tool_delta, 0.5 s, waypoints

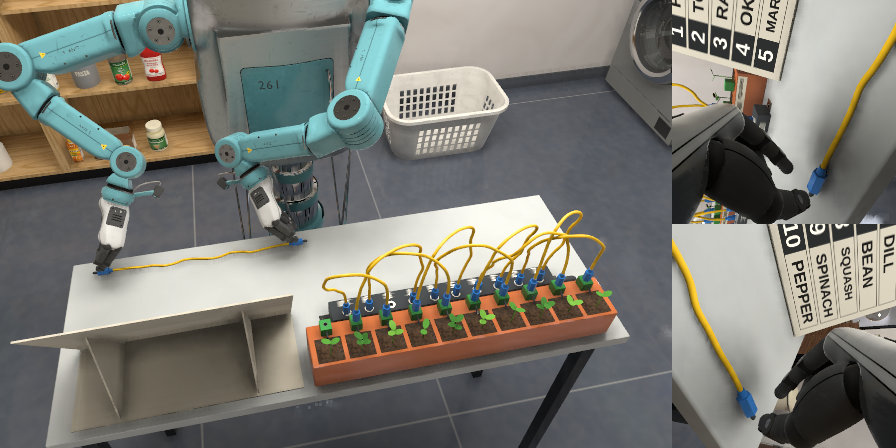R -520 942 793, -56 82 -15, 21 -3 -98, 10, tips 15 29 124, 15 65 125, 6 43 74. L -109 945 874, 57 82 8, -17 3 98, 11, tips 15 -28 125, 15 -65 125, 6 -44 74. Base. Camera 987, -1 72 69, 100 1 0

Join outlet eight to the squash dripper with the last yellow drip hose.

R520498526500500499501t500499500i500500500m500500500 L517500527500500500501t500500500i500500501m500501499 B500500500
